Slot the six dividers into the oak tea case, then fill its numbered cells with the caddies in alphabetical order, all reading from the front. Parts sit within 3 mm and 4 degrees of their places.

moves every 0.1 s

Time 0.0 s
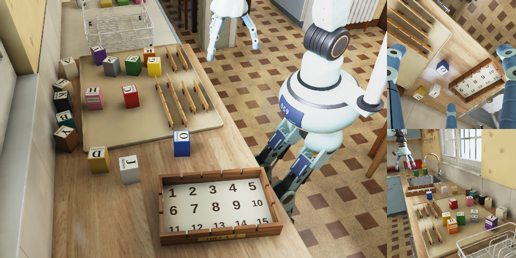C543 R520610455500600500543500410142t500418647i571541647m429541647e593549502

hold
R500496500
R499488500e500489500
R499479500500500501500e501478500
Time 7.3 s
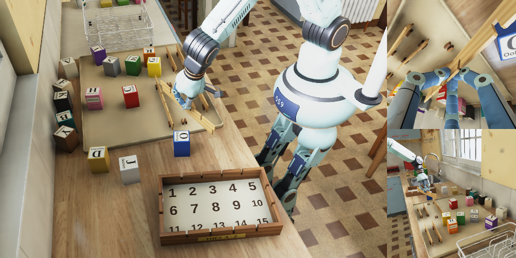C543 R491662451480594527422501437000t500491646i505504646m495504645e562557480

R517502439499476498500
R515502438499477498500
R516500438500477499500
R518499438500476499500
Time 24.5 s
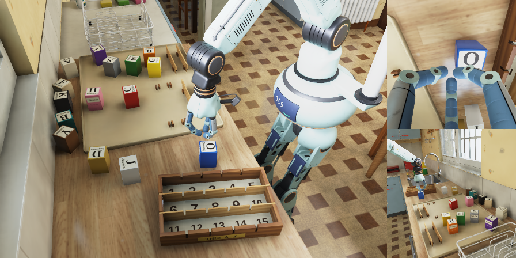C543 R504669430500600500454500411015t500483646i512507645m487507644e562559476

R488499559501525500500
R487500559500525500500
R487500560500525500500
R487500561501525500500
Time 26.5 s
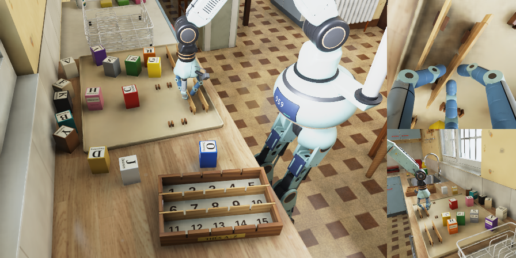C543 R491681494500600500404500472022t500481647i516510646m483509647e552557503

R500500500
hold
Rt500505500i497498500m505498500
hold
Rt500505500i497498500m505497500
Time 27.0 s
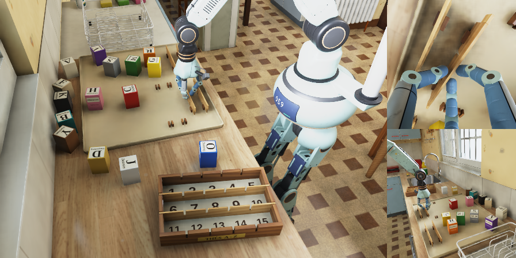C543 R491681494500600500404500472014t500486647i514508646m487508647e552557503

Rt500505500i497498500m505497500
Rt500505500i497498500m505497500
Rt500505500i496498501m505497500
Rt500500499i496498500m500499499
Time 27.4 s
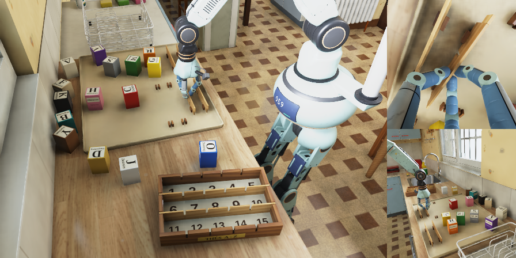C543 R491681494500600500404500472007t500489647i511507647m491506648e552557503

Rt500499499i495497500
Ri495496499
Ri495496500
Rt500507497i493495495m507496496
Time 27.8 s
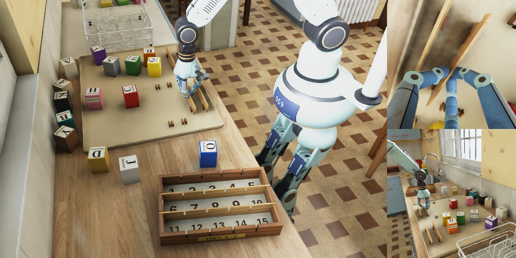C543 R491681494500600500404500472005t500487647i506505648m490506646e552557503

Rt500518490i481488484m521488486
Rt500527483i471482472m530483474
Rt500528481i470481470m531482472
hold
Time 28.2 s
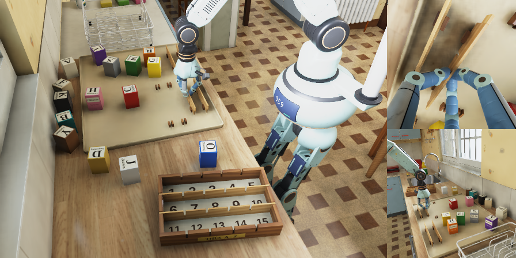C543 R491681494500600500404500472000t500490646i504504645m494504644e552557503

hold
R500497500t500526482
R500492500
R500486499
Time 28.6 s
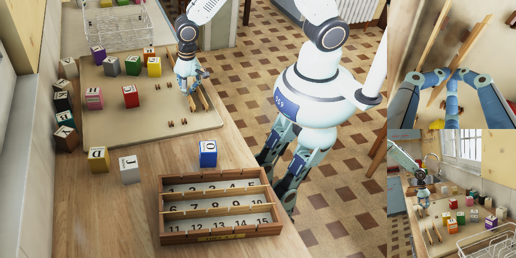C543 R491679494500600500404500472000t500490646i504504645m494504644e553557503

R501480497
R504470488
R508463476500501500500
R515469461
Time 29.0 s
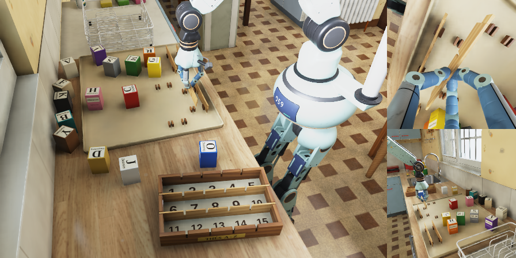C543 R494666486499600500404500473000t500490646i504504645m495504644e560551502

R521480449500502500500
R523492443501502499500
R522497441501503499500
R521500441501503500500
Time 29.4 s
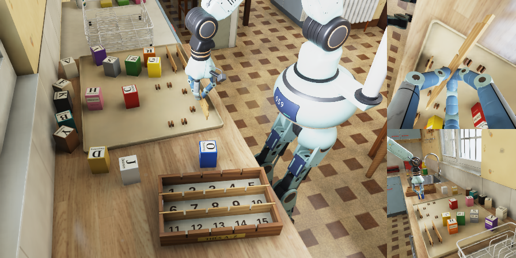C543 R503662462500600502403500476000t500490646i504504645m495504644e567549493

R522499440501503500500
R521498441501503499500
R520499441500503499500
R520501441500503500500
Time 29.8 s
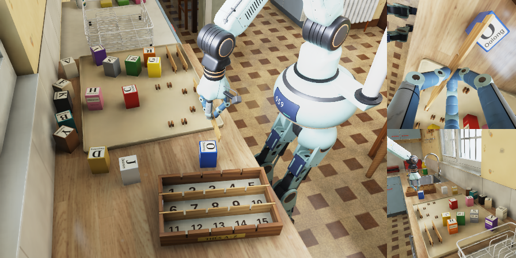C543 R513662436500600505402501481000t500490646i504504645m495504644e569552482

R520502440501503500500
R520500440
R519499441500502499500
R517499443501503499500
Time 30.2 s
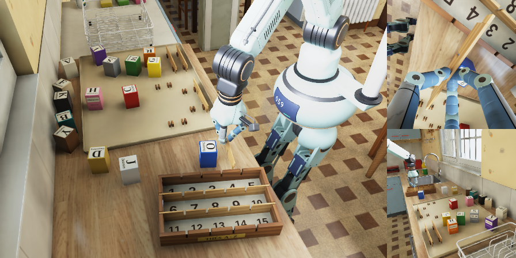C543 R520662413501600506401502484000t500490646i504504645m495504644e570559468

R516500443501503500500
R518500442500503500500
R521500443500503500500
R520505449
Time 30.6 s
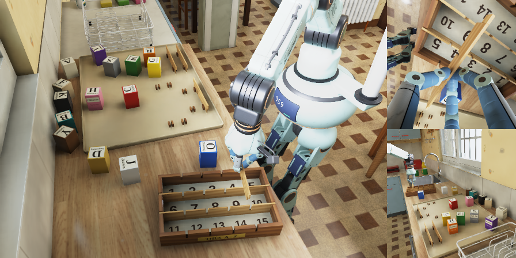C543 R529662386501600508401502489000t500490646i504504645m495504644e571571453

R516511457500501500500
R510515472
R504515487
R501509497
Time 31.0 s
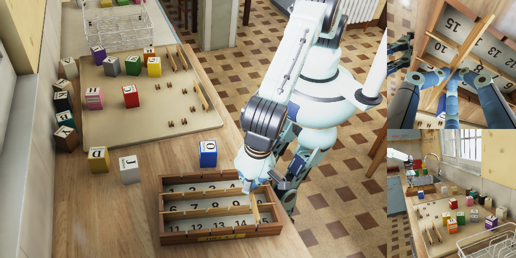C543 R533667376501600509401502489000t500490646i504504645m495504644e572581444

hold
hold
hold
R500500501
R501501503500500501500
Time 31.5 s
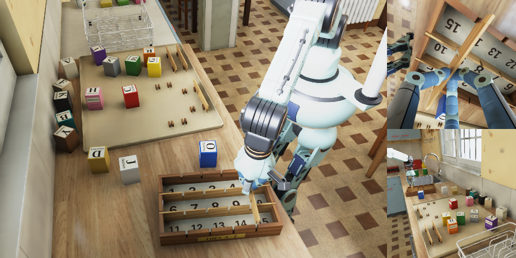C543 R533668376501600508401502489000t500490646i504504645m495504644e572581444

R501502504
R501504503
R500506501501500500500
R500506500
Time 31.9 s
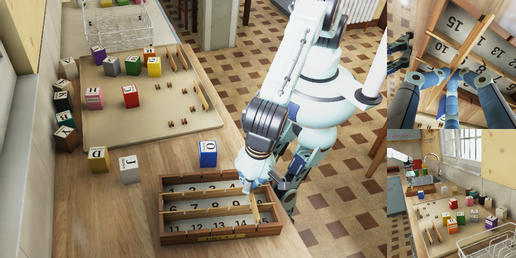C543 R534670377500600509401501489000t500490646i504504645m495504644e572581444

R500506500501500500500
R500506500
R500506500
R500506500
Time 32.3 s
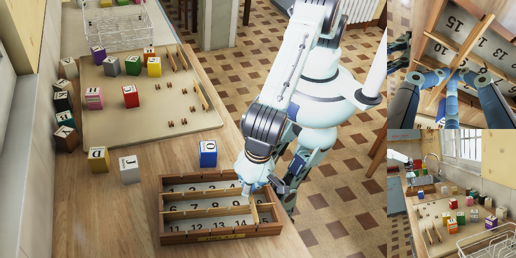C543 R533672377500600510401501489000t500490646i504504645m495504644e572582443

R500505500
R500504500
R500503500499500500500
R500503500496500500500
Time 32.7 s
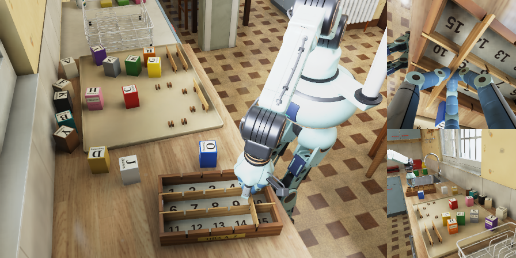C543 R534674377500600510401501489000t500490646i504504645m495504644e572583443

R499503501494500500500
R500503503494500500500
R500503503496500499500
R500503502498500499500
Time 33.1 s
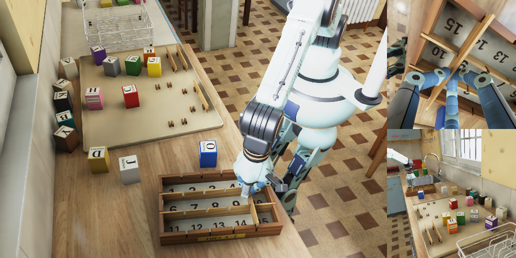C543 R534675377501600502401501489000t500490646i504504645m495504644e572579446

R500503502499500500500
R500505502
R500508501
R500510500
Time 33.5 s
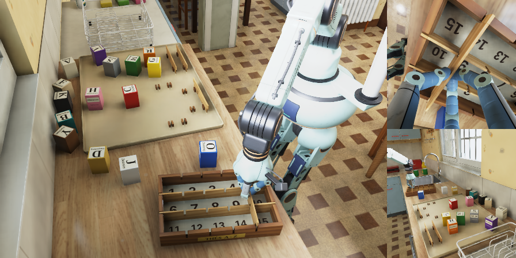C543 R534676378501600500401501489000t500491645i504504645m495504644e572578447

R500500500500500500500
hold
hold
hold
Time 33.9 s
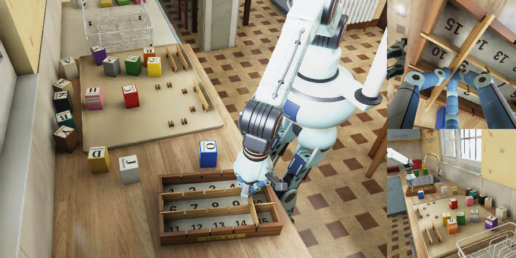C543 R534676378501600500401501489000t500491645i504504645m495504644e572578447

hold
hold
R500497500
R501494501
R501494501
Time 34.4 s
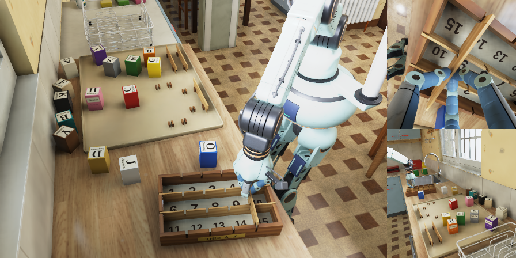C543 R534675378501600500401501489000t500491645i504504645m495504644e572577447

hold
hold
hold
R499501500497500499500
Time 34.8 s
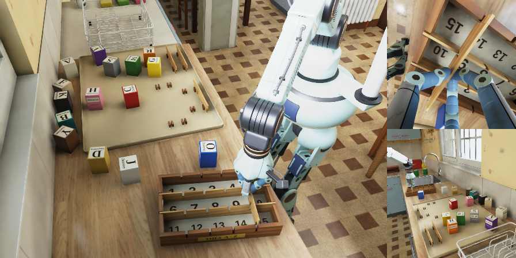C543 R534674378501600500401501489000t500491645i504504645m495505644e572576447

R499501500491500499500
R499501501491501499500
R500500502
R500502500502500500500
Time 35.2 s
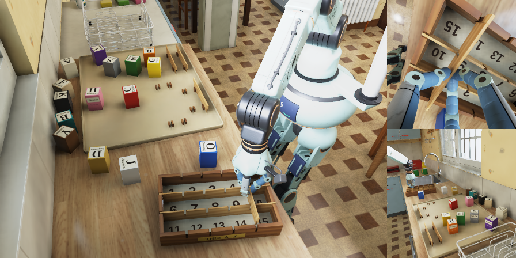C543 R533674378502600491401501490000t500491645i504504645m495505644e572573451

R499504498506500500500
R500505498506500500500
R500504498504500501500
R500503498502500501500
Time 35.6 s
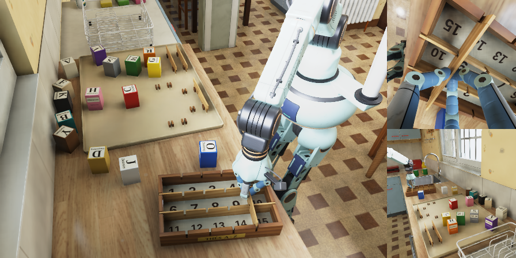C543 R533676377501600498401501490000t500491645i504504645m495504644e571577447

R500503498
R500504498
R500505499
R500506500501500500500
